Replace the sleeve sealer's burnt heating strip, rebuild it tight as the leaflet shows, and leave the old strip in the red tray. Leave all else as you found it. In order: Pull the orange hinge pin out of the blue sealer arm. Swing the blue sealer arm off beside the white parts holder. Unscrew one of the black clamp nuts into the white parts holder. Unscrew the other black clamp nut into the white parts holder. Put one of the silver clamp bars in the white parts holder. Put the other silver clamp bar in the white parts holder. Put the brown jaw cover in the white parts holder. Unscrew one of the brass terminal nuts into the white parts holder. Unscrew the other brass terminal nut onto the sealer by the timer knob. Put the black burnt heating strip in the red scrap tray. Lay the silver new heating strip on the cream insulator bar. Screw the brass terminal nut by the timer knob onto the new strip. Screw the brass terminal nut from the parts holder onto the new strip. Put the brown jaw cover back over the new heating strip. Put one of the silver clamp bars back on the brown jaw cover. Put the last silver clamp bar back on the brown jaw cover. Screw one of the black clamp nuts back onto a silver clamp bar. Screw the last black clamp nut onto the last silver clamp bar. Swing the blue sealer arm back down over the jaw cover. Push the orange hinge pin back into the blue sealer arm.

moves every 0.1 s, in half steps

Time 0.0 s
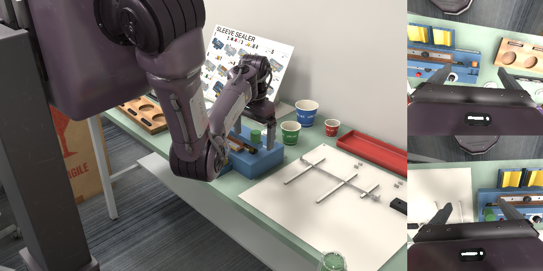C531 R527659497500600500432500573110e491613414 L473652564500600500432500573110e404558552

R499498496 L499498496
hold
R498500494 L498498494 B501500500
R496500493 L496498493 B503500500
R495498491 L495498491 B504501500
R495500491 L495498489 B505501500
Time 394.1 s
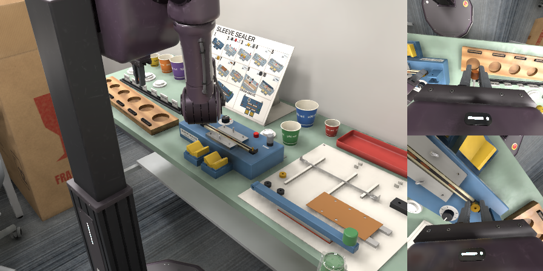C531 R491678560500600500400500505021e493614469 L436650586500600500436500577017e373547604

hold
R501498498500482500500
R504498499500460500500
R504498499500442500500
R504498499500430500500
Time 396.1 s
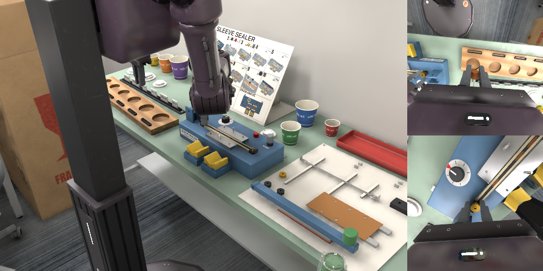C531 R492678561500600500488500401028e499612477 L436650586500600500436500577017e373547604

hold
hold
hold
hold
hold
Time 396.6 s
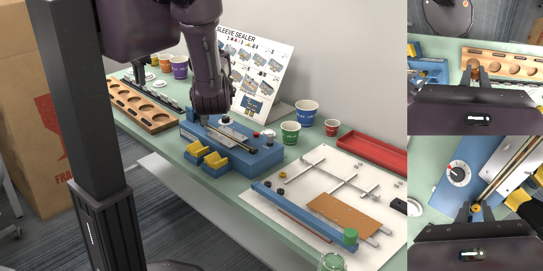C531 R492678561500600500488500401029e499612477 L437650586500600500436500577017e373547604

R499500496500524500500
R498500494500552500500
R498498494500572500500
R498498492500586500500
R498498492500592500500
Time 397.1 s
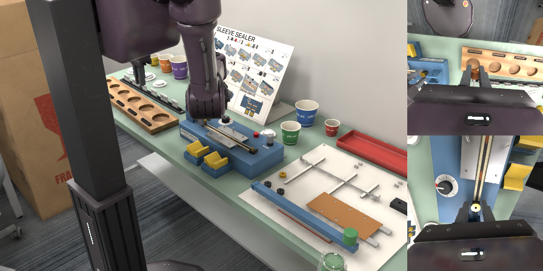C531 R492678560500600500433500426029e496613473 L437650586500600500436500577017e373547604

R496500493500592500500
R496500495502592499500
R497500497502590499500
R497498497500576500500
R497498497500558500500
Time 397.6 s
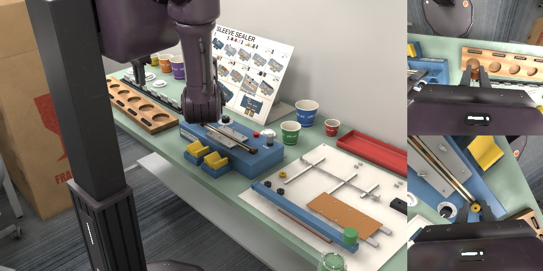C531 R491678560500600500400500497029e494614470 L437650586500600500436500577017e373547604

R498498499500532500500
hold
hold
hold
R501500496501500498471
hold
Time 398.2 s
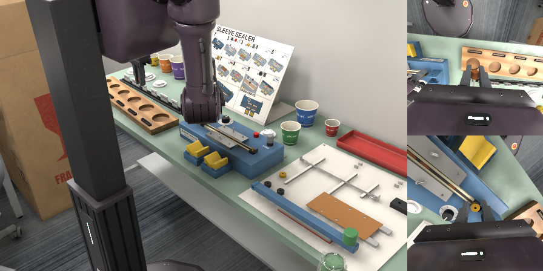C531 R491678560501600500400501506029e494614469 L437650586500600500436500577017e373547604

R499498498500500500500
hold
hold
hold
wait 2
R501498498500480500500
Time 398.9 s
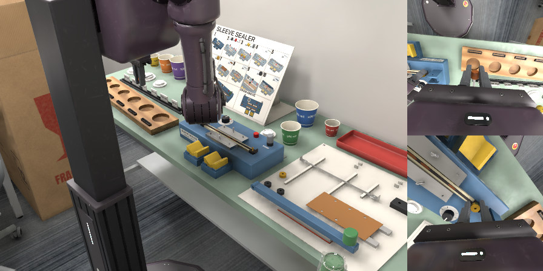C531 R491678559501600500400501506021e494614470 L437650586500600500436500577017e373547604

R503498497501460502500
R504498499501442502500
R504498501500430500500
R504498501500426500500
R504498501502424499500
